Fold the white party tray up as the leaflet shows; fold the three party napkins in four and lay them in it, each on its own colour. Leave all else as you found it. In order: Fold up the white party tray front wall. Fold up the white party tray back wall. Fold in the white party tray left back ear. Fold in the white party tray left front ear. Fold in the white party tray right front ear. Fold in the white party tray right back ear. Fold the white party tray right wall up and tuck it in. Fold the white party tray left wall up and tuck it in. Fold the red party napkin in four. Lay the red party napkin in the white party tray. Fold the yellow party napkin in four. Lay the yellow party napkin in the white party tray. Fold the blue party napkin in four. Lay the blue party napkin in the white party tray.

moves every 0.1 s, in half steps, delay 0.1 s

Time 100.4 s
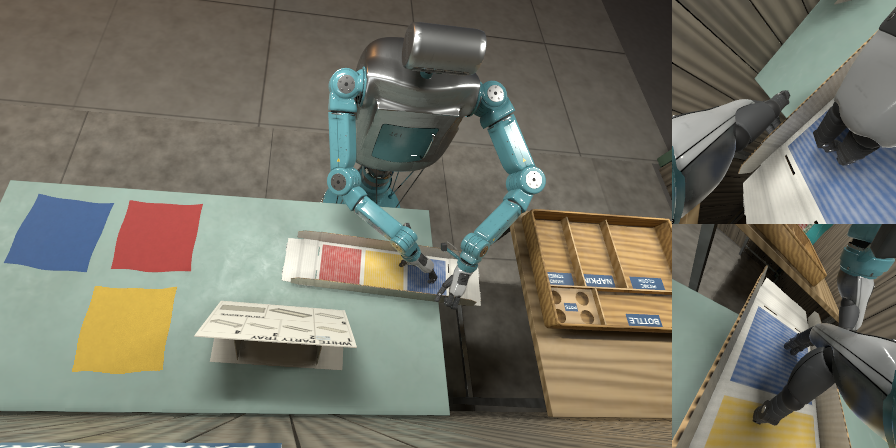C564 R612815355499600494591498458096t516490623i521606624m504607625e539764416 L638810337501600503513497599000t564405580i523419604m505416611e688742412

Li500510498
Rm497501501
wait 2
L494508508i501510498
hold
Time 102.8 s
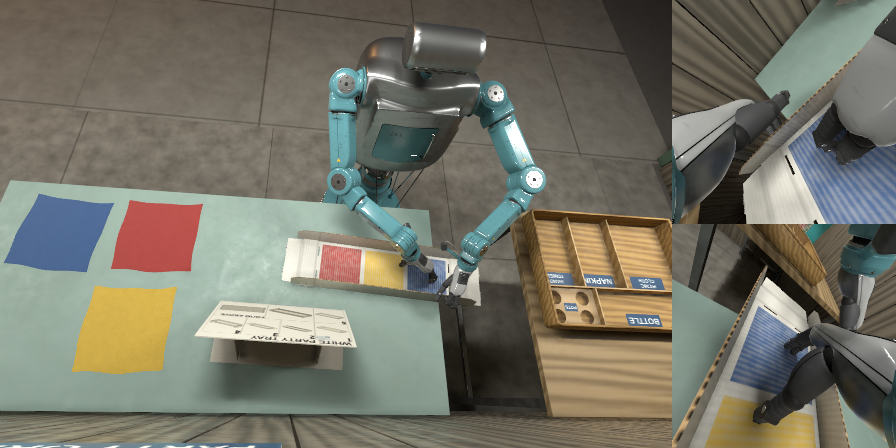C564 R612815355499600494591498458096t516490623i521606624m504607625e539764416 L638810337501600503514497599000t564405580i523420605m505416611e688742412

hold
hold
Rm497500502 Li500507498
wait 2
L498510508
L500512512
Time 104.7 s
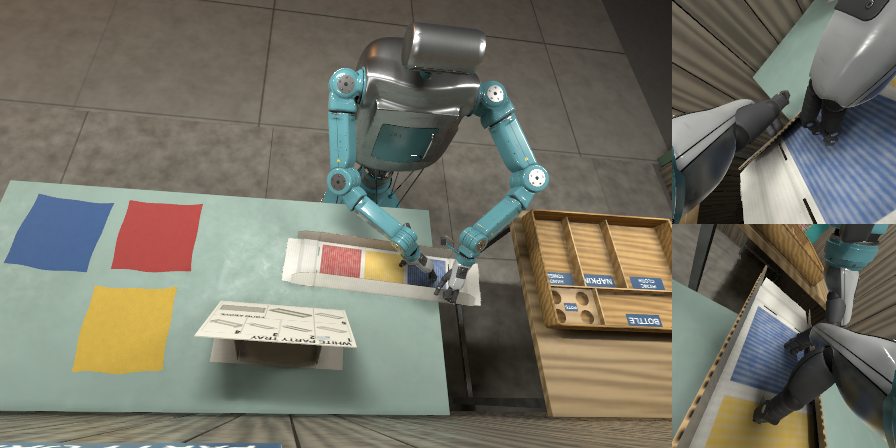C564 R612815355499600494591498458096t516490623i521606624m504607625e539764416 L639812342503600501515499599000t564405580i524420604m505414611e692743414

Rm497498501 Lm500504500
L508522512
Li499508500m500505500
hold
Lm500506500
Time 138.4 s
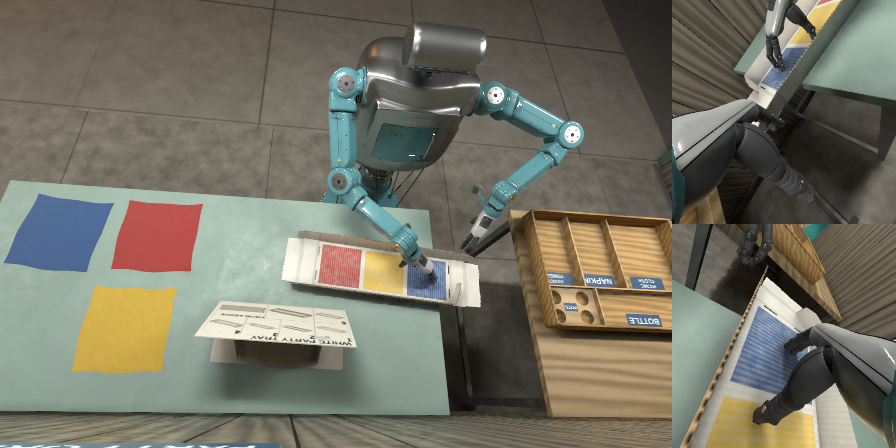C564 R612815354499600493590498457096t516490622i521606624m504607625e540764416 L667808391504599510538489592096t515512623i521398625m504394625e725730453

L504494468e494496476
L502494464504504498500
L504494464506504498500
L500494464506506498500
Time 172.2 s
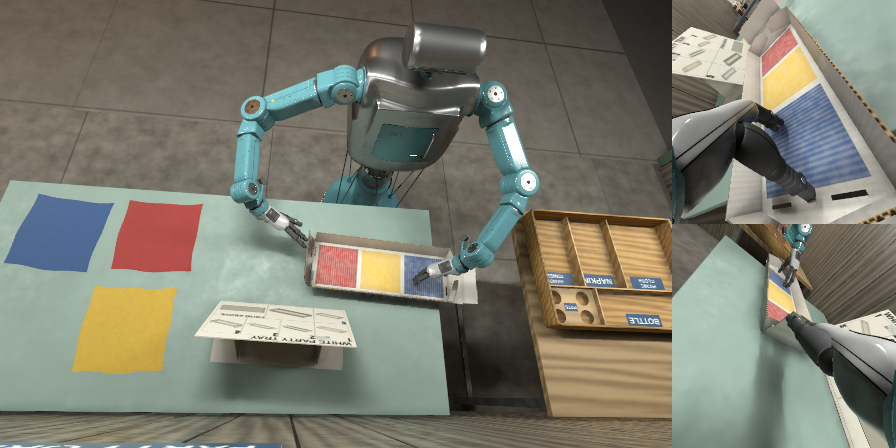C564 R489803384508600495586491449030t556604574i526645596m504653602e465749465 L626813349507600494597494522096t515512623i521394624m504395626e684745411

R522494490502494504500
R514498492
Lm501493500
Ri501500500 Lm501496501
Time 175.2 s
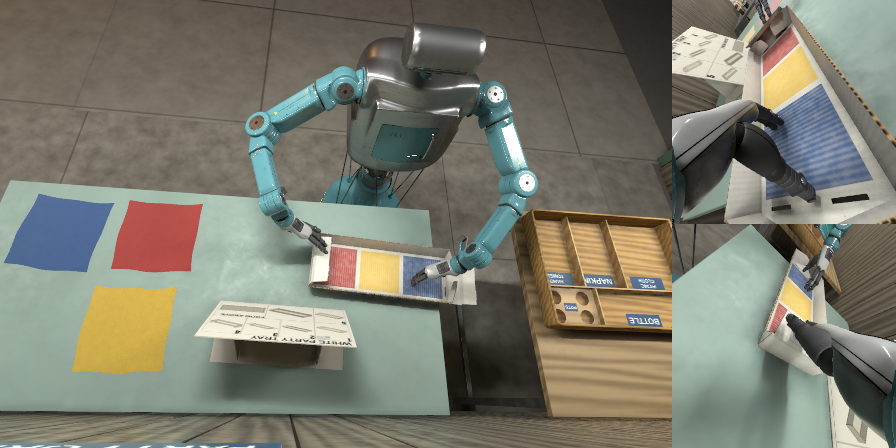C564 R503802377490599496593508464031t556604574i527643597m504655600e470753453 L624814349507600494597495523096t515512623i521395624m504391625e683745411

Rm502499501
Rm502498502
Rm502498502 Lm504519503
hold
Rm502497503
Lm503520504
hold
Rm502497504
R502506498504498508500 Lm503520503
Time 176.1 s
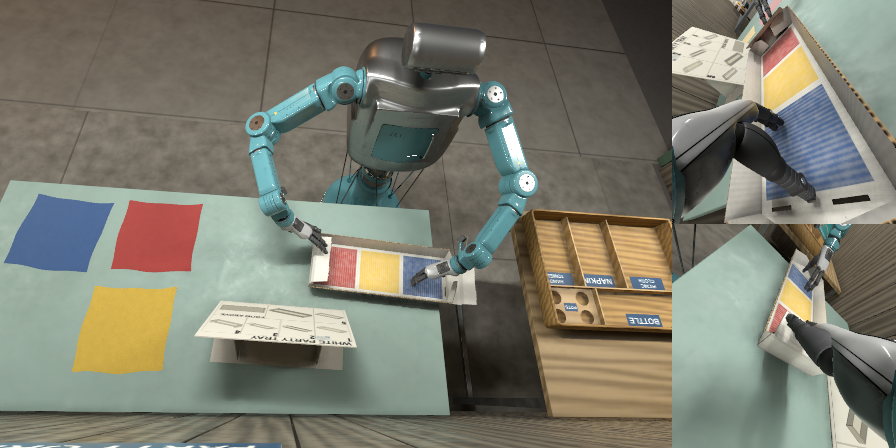C564 R503802377490599496593508464030t556604574i527643597m504654601e470753453 L624814349507600494597495523096t515512623i521395624m504392625e683745411

R500504496506498512500 Lm503520503
R500502494508496516500 Lm504521502
R500504492508494520500m501496504
R500506492508494522500
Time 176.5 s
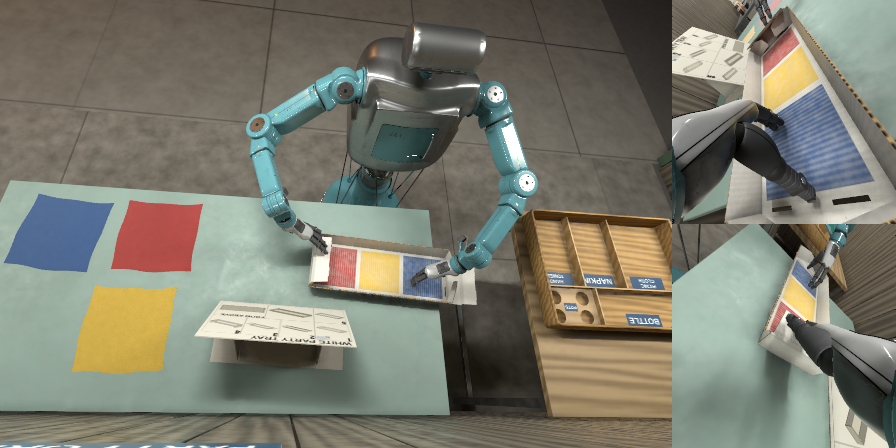C564 R503801376484599498593514466030t556604574i526643597m506655600e471753451 L624814349507600494597495523096t515512623i521395624m504393625e683745410

R498508494508496522500m500495506
R498510496510496522500m499495506
R498512496510496522500m498494507 Lm502518503
R498516496510496524500m498492509
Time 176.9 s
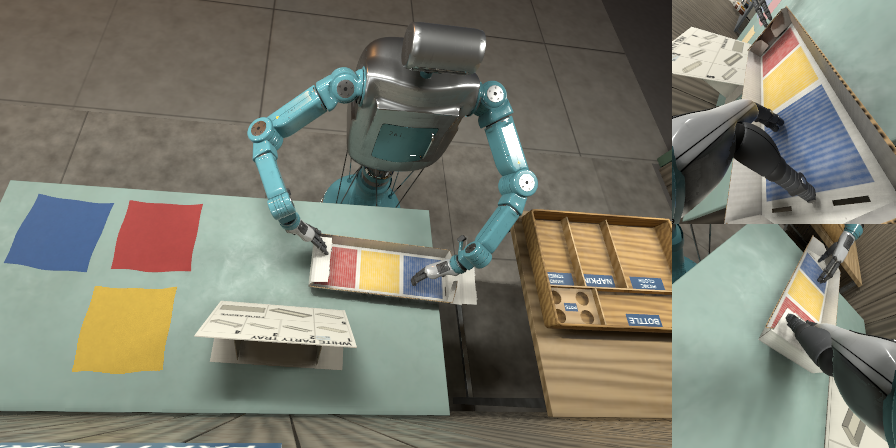C564 R502800375474597499592524470031t556604574i526643597m506656598e472752447 L624814349507600494597495523096t515512623i521395624m505396625e683745410

R496512496510496526500m498492509 Lm501516503
R496510496510498524500 Lm501515502
R496510496508498520500m498492510 Lm501514502
Rm498491510
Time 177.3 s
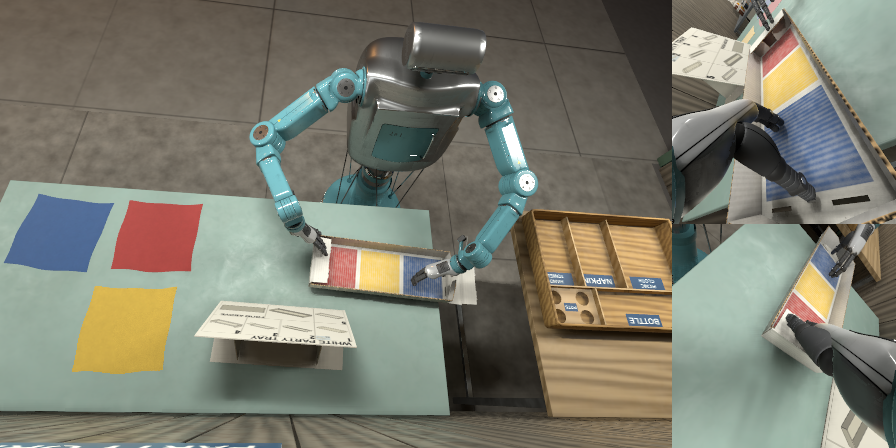C564 R502800374465593501590535473031t556604574i526643597m506656598e474752443 L624813349507600494597495522096t515512623i521395624m505396626e683745410

Rm497490512 Lm501513502
Rm497491510
R494518500m497490511 Lm501512503
Lm501511503
hold
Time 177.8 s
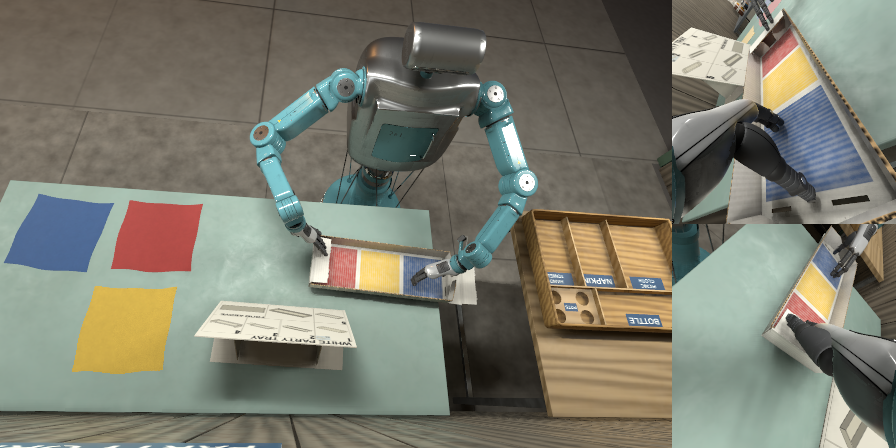C564 R502799374464593501590535474031t556604574i526643597m504656599e475752442 L624813349507600494597495522096t515512623i521395624m505396626e683745410

Rm498489512 Lm501511503
R494514500 Lm501511502
R494508500506502510500m498488512 Lm501510502
R494500500504502506500
R492490500502502502500m499488512 Lm500509503
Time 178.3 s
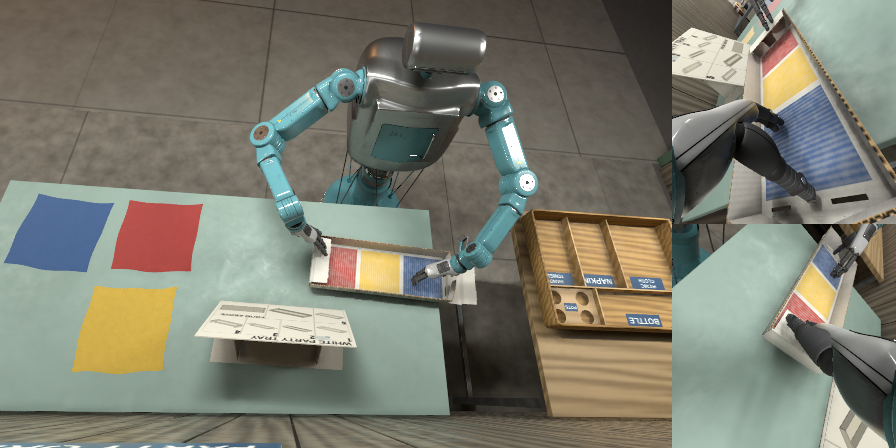C564 R502799374464593501590535474031t556604574i526643597m504655600e474752442 L624814349507600494597495522096t515512623i521395624m505396625e683745411

R490484500502500496500m499490509 Lm500509503
R488482498502500492500m500492507
R484484496502498488500m501493505 Lm500508503
R478484496502496486500m501496503
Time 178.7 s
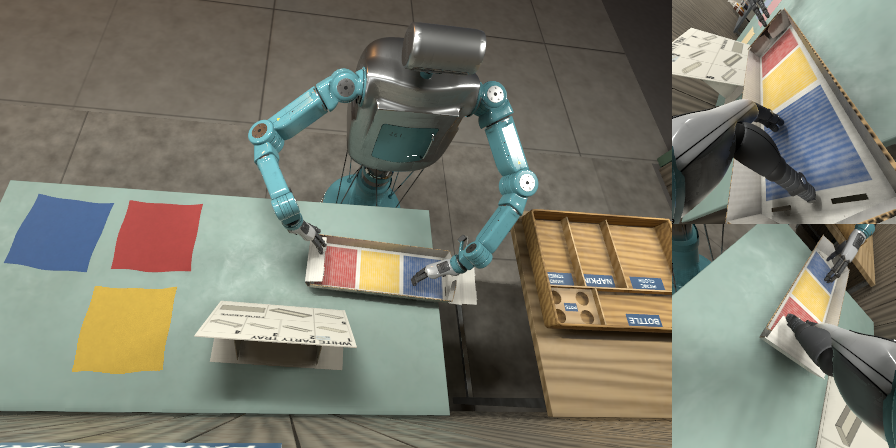C564 R501795374469595501592530474025t556604574i526643597m502644611e473750443 L624814349507600494597495522096t515512623i521395624m505395625e683745411

R476484498500496486500m502499501
R476484498500498484500m502503498 Lm500507502
R478484496500498482500m502505497
R482484494498498482500m501505496
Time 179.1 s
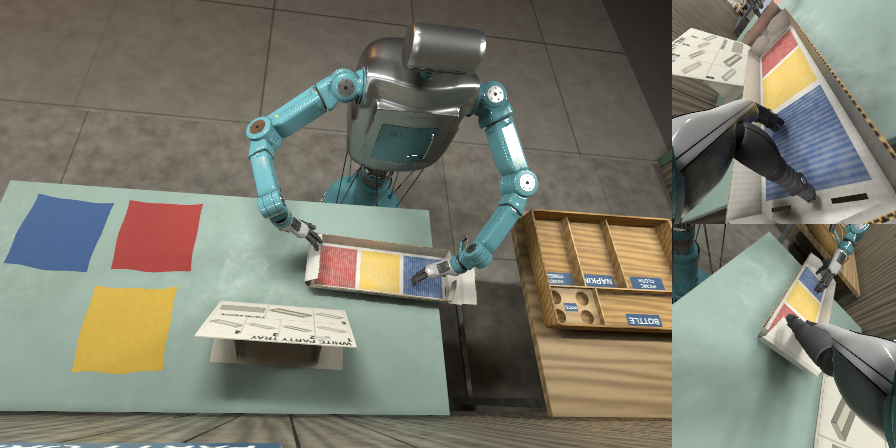C564 R497791374480598500595520477024t556604574i526643597m504641613e471749445 L624813349507600494597495522096t515512623i521395624m504395626e683745411

R488484490498496486500m500509491 Lm500506503
R494484488500496490500m500508492
R498482478502498492500m500506493
R500484470502498492500
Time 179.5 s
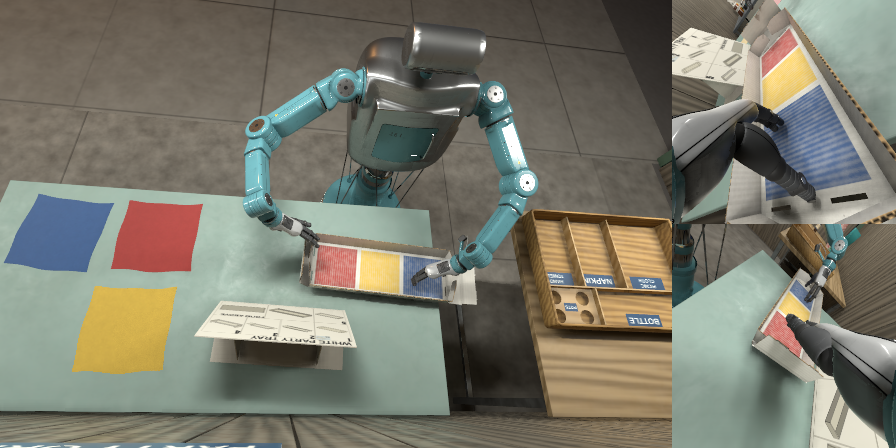C564 R495788373491600498597509479028t556604574i526643597m505651605e471748444 L624814349507600494597495522096t515512623i521395624m504395625e683745411

R502488462502498492500 Lm500506502
R504490458502498492500
R506492458502498492500 Lm500505502
R508496466500498494500
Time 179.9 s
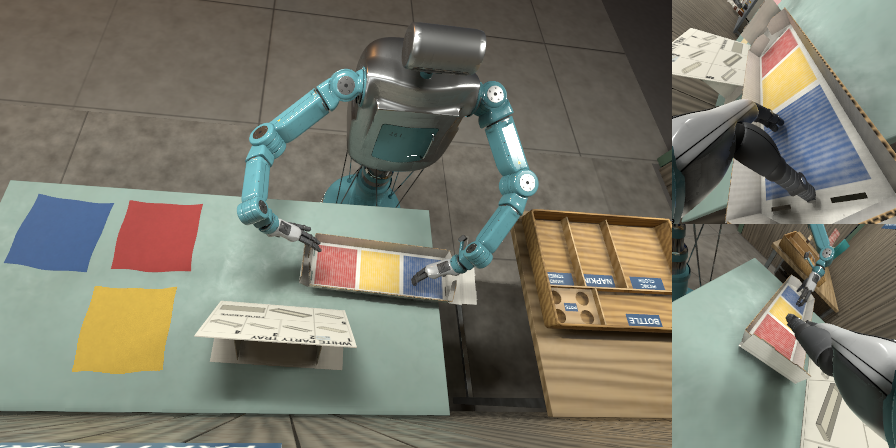C564 R495784366497600500598503480029t556604574i526643597m505653602e476747436 L624814349507600494597495522096t515512623i521395624m504395625e683745411

R506498478500498498500
R502500488
Lm500504503
hold
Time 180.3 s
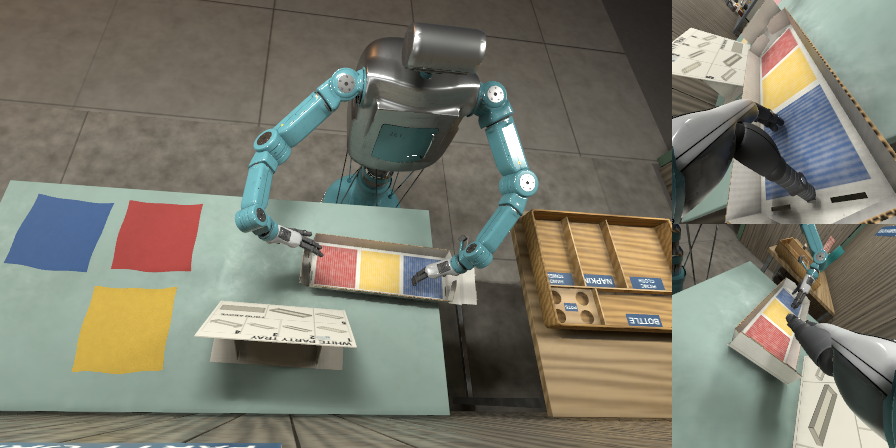C564 R496783362500600500598500482029t556604574i526643597m505653602e479746431 L624814349507600494597495522096t515512623i521395624m504394625e683745411

hold
hold
Lm499504502
R500504496
R500504494
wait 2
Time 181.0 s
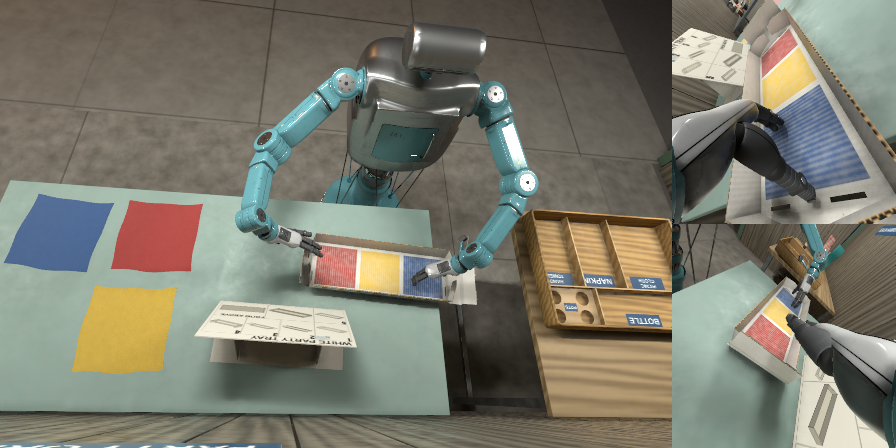C564 R496784361500600500598500482029t556604574i526643597m505653602e479746431 L624814349507600494597495522096t515512623i521395624m504394625e684745411

hold
Rt504498501i500498502m500500501
Rt520479513i498489511m500493507
Rt520450532i497481518m499480516 Lm500503502
Rt496422545i496473521m499465520
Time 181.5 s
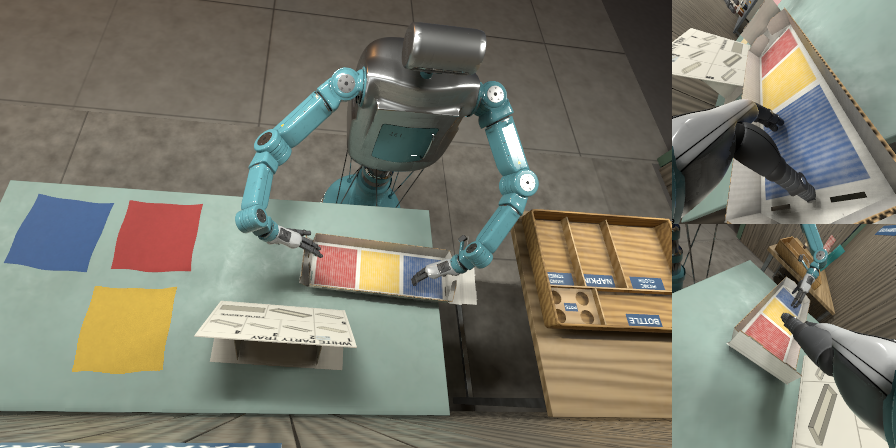C564 R496784361500600500598500482034t568594580i525637604m505649606e479746430 L624814349507600494598495522096t515512623i521395624m504394625e684745411

Rt452409539i496474517m500465516
Rt446433521i497480510m500476508
Rt457460504m500486503
Rt480481496i500497501
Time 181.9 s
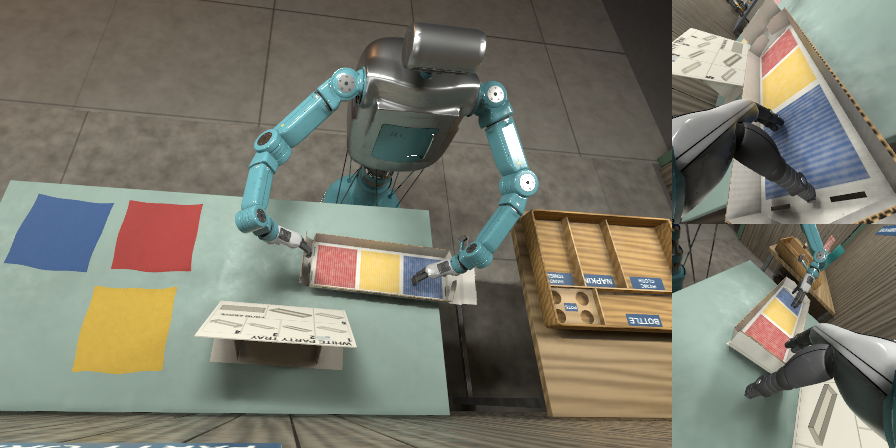C564 R496784361500600500598500482093t530500626i521606624m504611625e479746430 L624814349507600494597495522096t515512623i521395624m504394625e684745411

Rt490495498i501500500
R500504498500500498500t495505500i500496500m500493500
R498506502500502496500t498513501i500490500m500488500
R494510504500504492500t499514501m500489500
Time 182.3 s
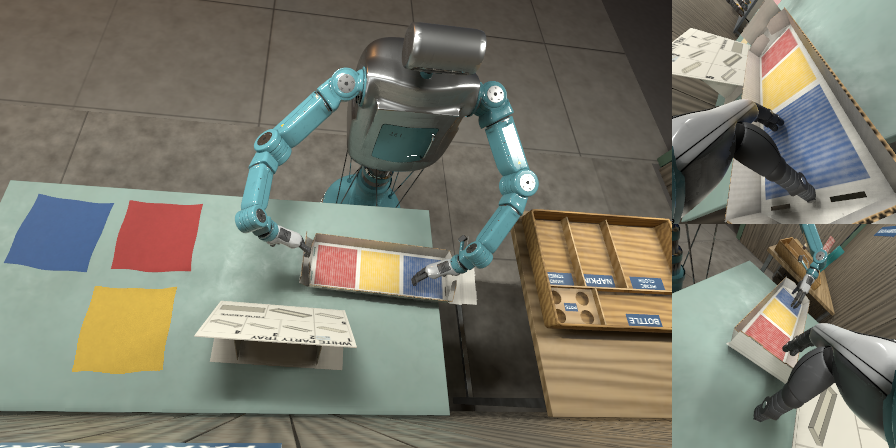C564 R496784362501600500598499482091t515494624i521598627m504603626e479746431 L624814349507600494597495522096t515512623i521395624m504394625e684745411

R492514506498504490500t500512500m500489500
R494518506498504490500t500511500i500494499m500489500
R494520504498504490500t500512500i500489500m500488500 Lm499503503
R496522502498502492500t500512500i500489500m500488500
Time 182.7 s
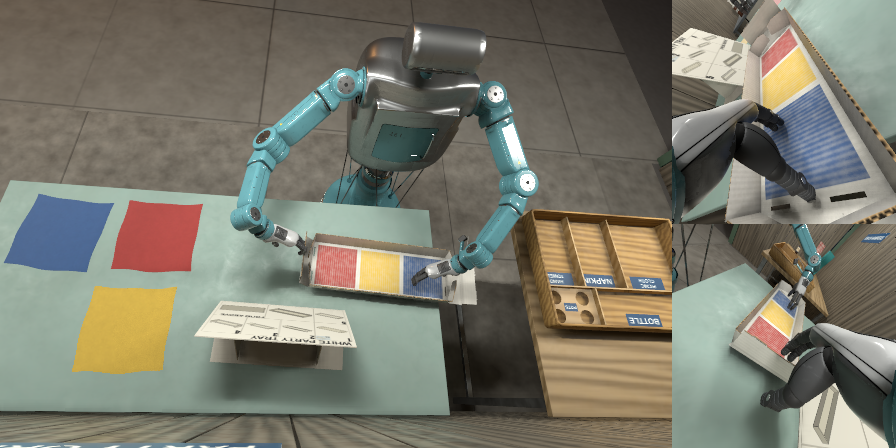C564 R495786363507600498597492479064t515510625i521589625m504588626e478748434 L624814349507600494597495522096t515512623i521395624m504394625e684745411

R498526500t500510500i500489500m500488500
R502530498t500508500i500488500m500488500
R502532496t500503499i500496499m500498499
R502530496t501517496i500488498m500494498 Lm499502502
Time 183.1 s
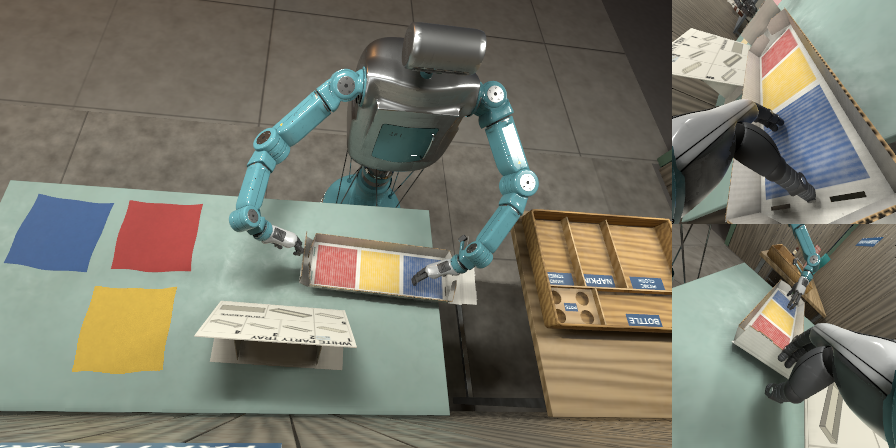C564 R495792364510599497597490478037t515521625i521574626m504573626e478750435 L624813349507600494598495522096t515512623i521395624m504394626e684745411

R502526496t500501500i500497500m500497500
R502518496t501509498i500492499m500495499
Rt500493502i500502501m500500501
Rt500495501
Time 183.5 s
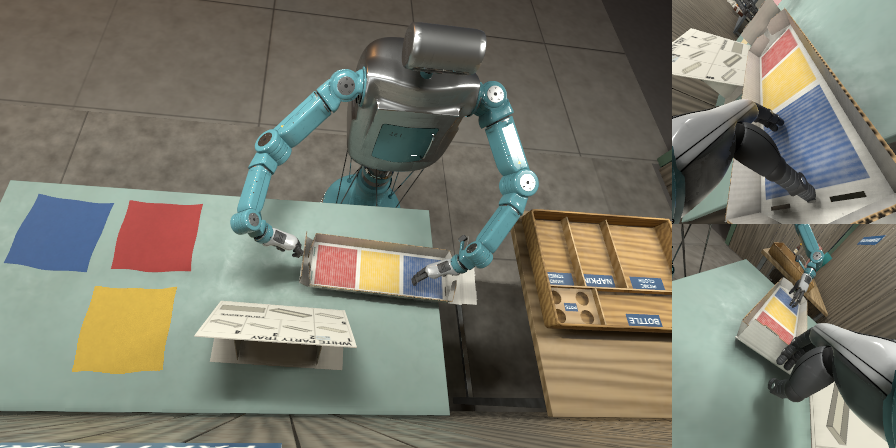C564 R495796364510599497597490478024t516529623i521567624m504569624e479752435 L624813349507600494598495522096t515512623i521395624m504394626e684745411

Rm500501501 Lm500502501
hold
hold
R504500496
R510498496e498494500
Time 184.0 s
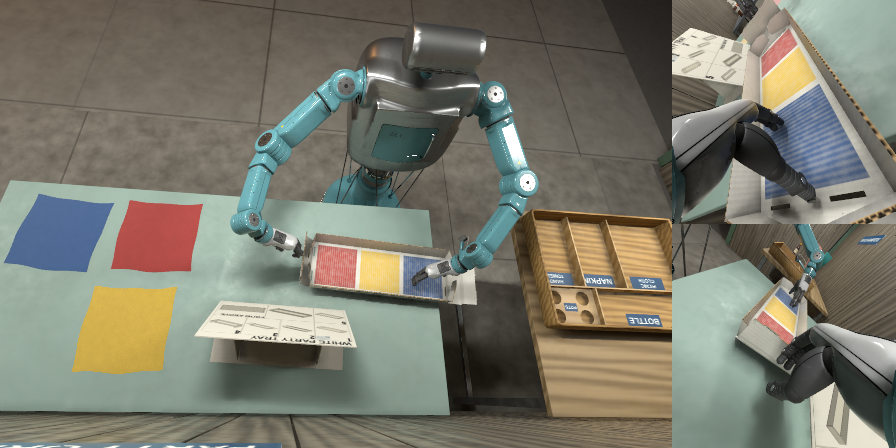C564 R495796364510599497597490478032t515523624i521570625m504571625e479752435 L624814349507600494597495522096t515512623i521395624m504393625e684745411

R516496496e498494500
R518494496500498500500e500498498
R520498496e502504498 Lm499503503
R522498494502498498500
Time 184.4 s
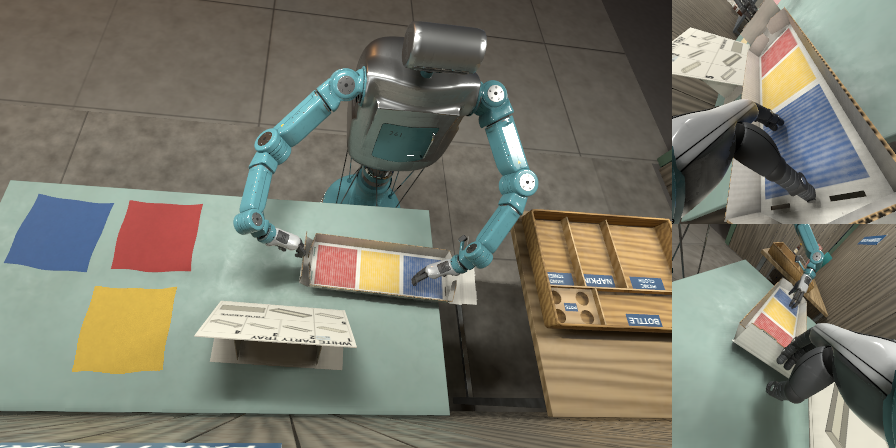C564 R498794363510599497597490479032t515523624i521570625m504571625e479751435 L624814349507600494597494522096t515512623i521395624m504393624e683745411

R522500494502498498500
R520500494500498500500
R520500496500498500500
R520500496500498500500
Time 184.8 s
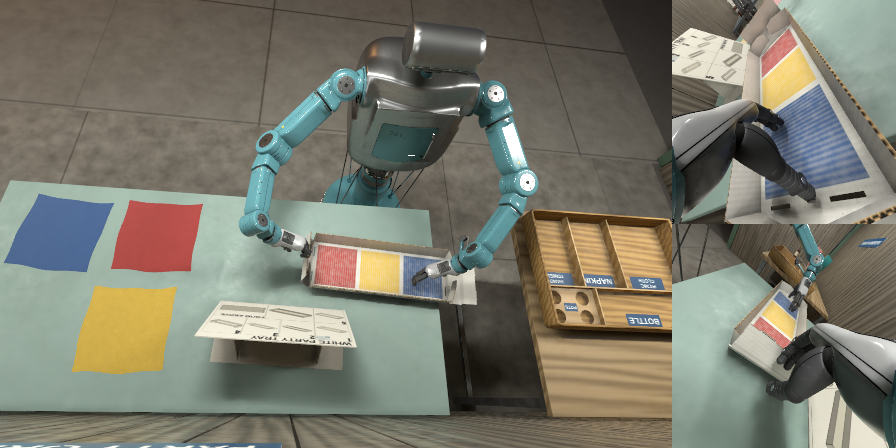C564 R502794363510599498597489480032t515523624i521570625m504570625e480752434 L624814349507600494597495522096t515512623i521395624m504394625e683745411

R520502494500498500500
R520504494500498500500
R520504494500496500500
R520506494
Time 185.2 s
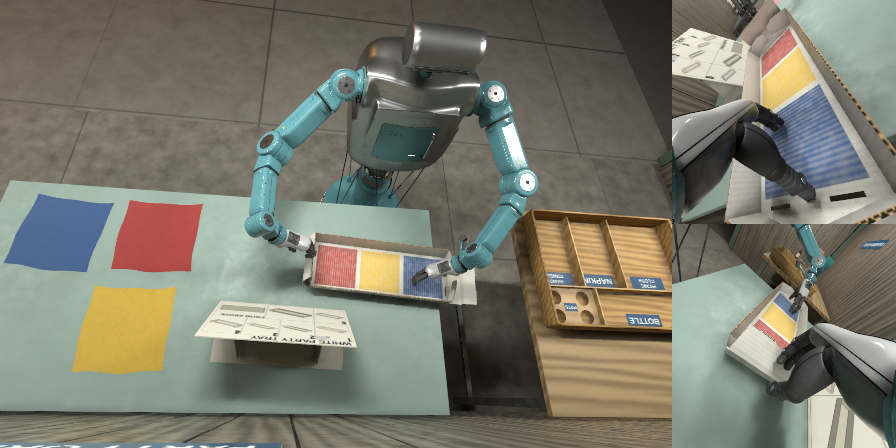C564 R506794363510599498598489481032t515523624i521570625m504570625e481753434 L624814349507600494598495522096t515512623i521395624m504393625e683745411

R520506494502498500500
R518506494502498500500
R518506494500496500500
R520508494
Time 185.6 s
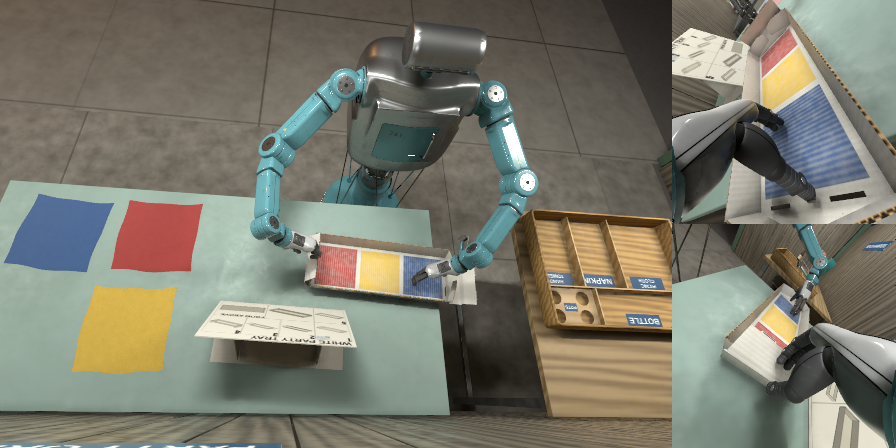C564 R510794362510599498598490483032t515523624i521570625m504570625e483754433 L624814349507600494598495522096t515512623i521395624m504394625e683745411

R520510494500496500500
R518512494500496498500m500501500
R516512494500496498500 Lm500503503
R516512496500496498500
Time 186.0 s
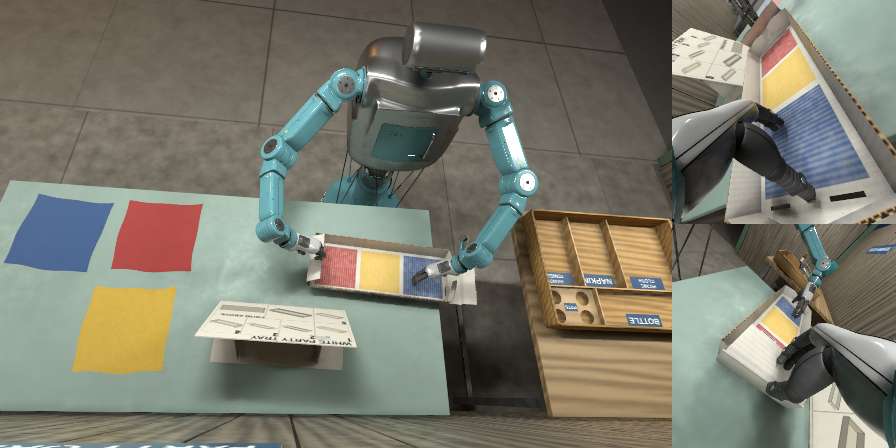C564 R514796361511599498598489486031t515523624i521570625m504570625e484755432 L624814349507600494598495522096t515512623i521395624m504393625e683745411

R514514494500496498500
R512518494502496498500
R510520494502496498500i501502500
R510522494500496498500
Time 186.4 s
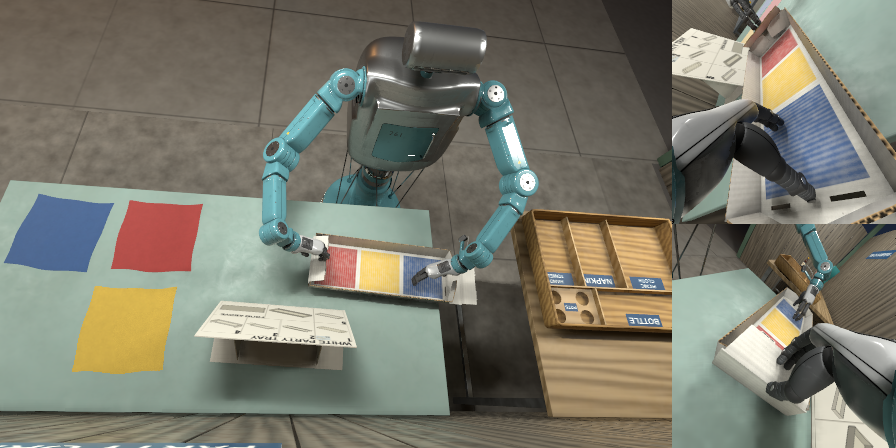C564 R517798361513599498599487489032t515523624i521569625m504571625e486756430 L624813349507600494597495522096t515512623i521395624m504394626e683745411

R506522496 Lm499503502
R502518496500498500500
R500514498i500501501m500499500
hold
